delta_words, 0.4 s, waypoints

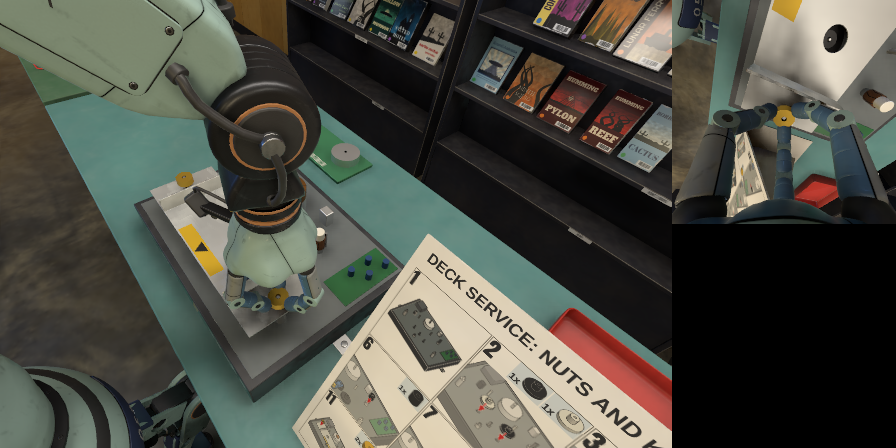R -46 385 222, 0 100 0, 83 0 56, 19, tips 0 -17 146, 16 9 146, -15 9 146. Base. Camera 1295, 5 75 66, 100 -6 0

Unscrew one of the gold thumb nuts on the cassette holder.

R away 1 open 8t500496500i503502500m496502500 B499500500
